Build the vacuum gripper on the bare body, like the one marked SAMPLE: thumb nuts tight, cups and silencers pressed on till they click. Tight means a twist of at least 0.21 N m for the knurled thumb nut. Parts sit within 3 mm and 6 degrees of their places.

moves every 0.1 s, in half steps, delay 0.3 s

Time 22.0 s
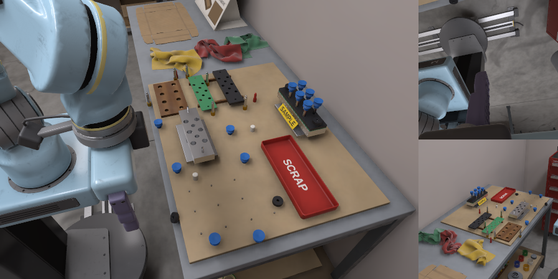C547 R470583309500600500528500404072e406501349

hold
B500505500
B500518500
B500531500
B500536500
B500530500
B500516500
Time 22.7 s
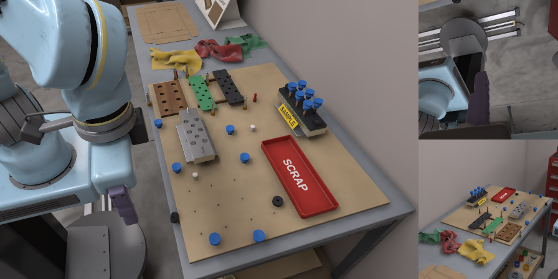C547 R470583311500600500528500404072e405501352

hold
hold
hold
hold
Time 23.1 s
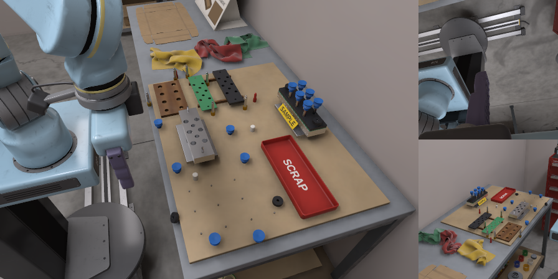C547 R466583324500600500528500404072e402501364

hold
hold
hold
R501510517
R505522535
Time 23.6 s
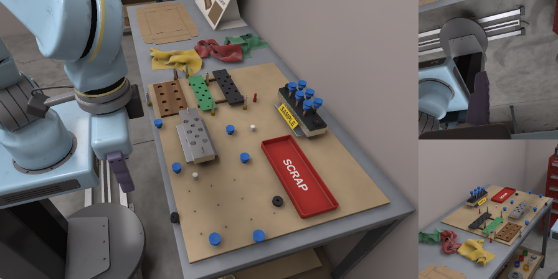C547 R466583323500600500528500404072e402501363

R506532557
R506538569
R509546582
R512552589
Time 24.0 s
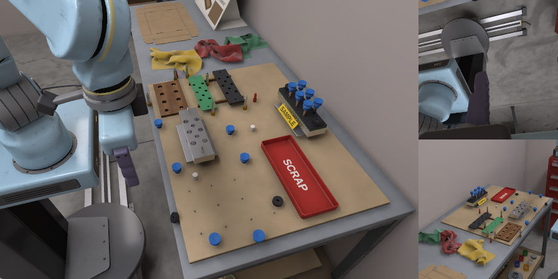C547 R467586329500600500528500404072e402501364

R510554589
R505556589
R505554589
R507552590
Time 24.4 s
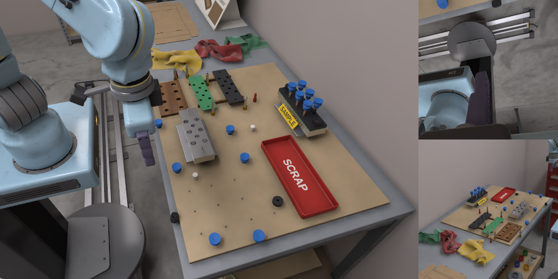C547 R469597346500600500528500404072e403501367

R509552591
R510554592
R511554591
R511556591
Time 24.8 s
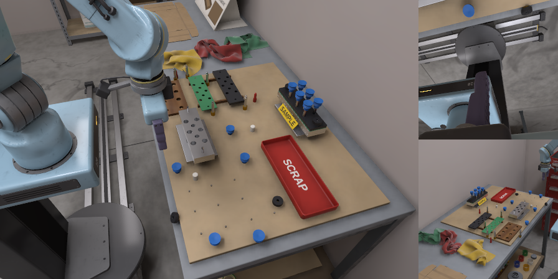C547 R470608366500600500528500404072e409502369

R510558589
R507558586
R504554579
R505546566
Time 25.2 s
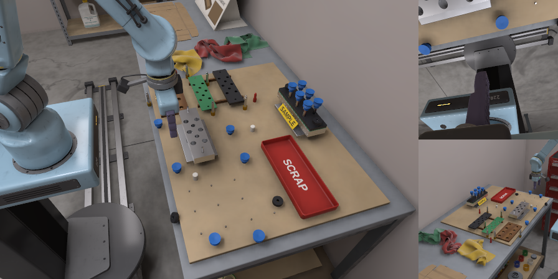C547 R473621386500600500528500404072e421506372

R505536550
R505526538
R503514518
hold
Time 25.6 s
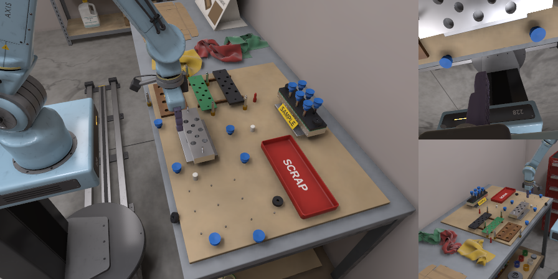C547 R474632402500600500528500404072e433511381

R500500500
hold
R501500503500498500460
R504500509500498500460
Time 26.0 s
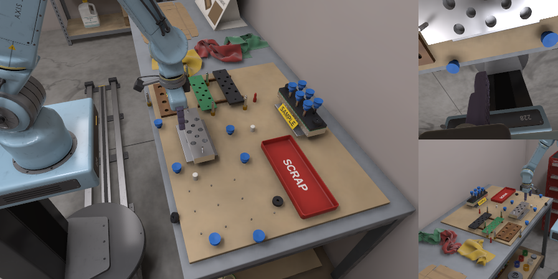C547 R474634405500600500528500404072e437514384

R512500523500500500460
R522510541500500500460
R532522556
R541534568
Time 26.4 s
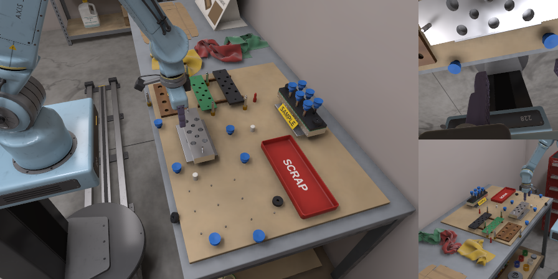C547 R475634406500600500529500404066e437514385

R547536574
R546538579e548548545
R543538577
R537532566
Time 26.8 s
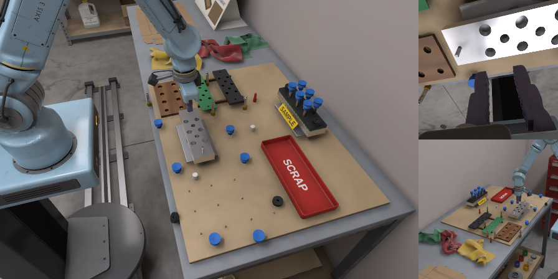C547 R483639420500600500529500404026e444519392

R531526558
R520520540
R515514525
R508508514
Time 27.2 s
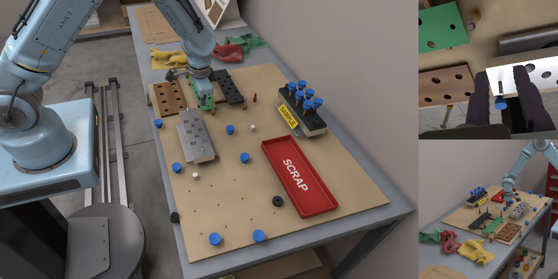C547 R491646434500600500529500404026e453530402

hold
hold
hold
hold
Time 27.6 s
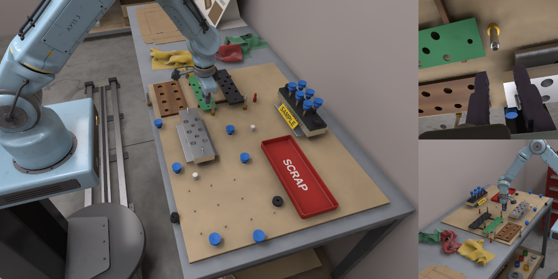C547 R494650440500600500529500404026e456535406

R507510500500500500496
R513522501
R520530502
R521530501
R521526501
R516522500
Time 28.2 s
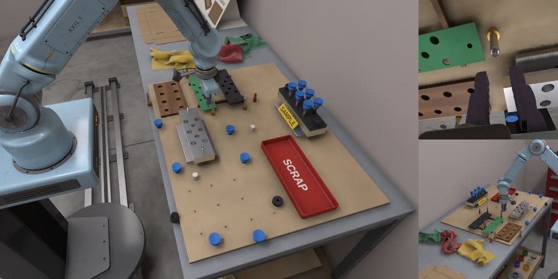C547 R495651441500600500529500404022e458537407

R510516499
R505514496
hold
hold
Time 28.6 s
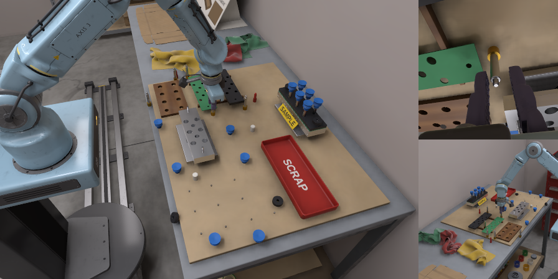C547 R500658441500600500529500404022e462542408

R500500500500500500478
hold
hold
hold
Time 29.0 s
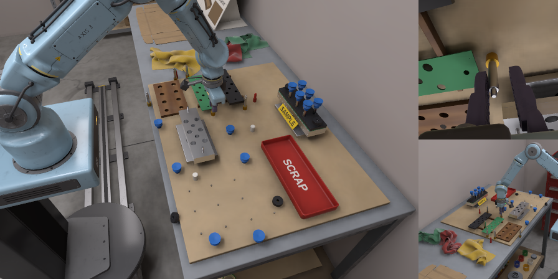C547 R500659440500600500529500404022e463543408

hold
hold
R500496500
R501482498
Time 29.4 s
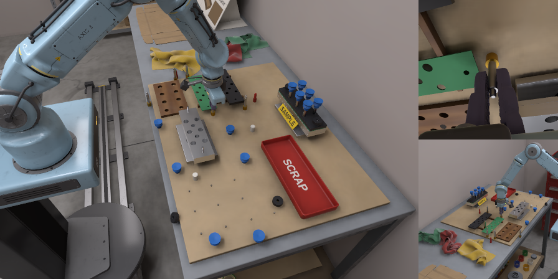C547 R500660440500600500529500404009e463544408

R500464493
R495452476
R492448455
R490448431
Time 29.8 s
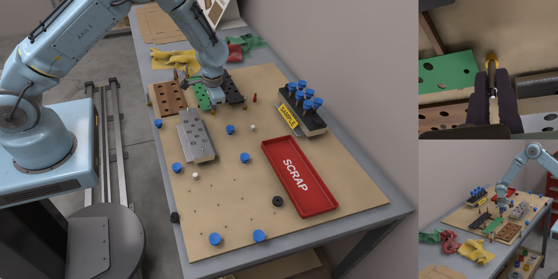C547 R500658440500600500529500404008e462542408

R488452414
R488468402
R487484397
R485494400
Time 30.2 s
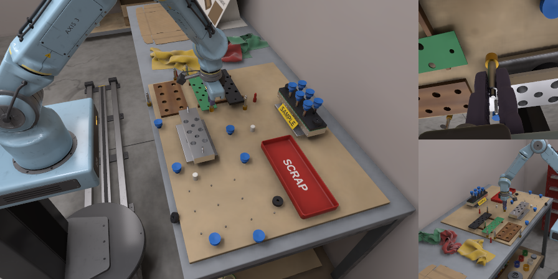C547 R499649433500600500529500404008e457533400

R484498409
R487500425
R491504441
R496510467
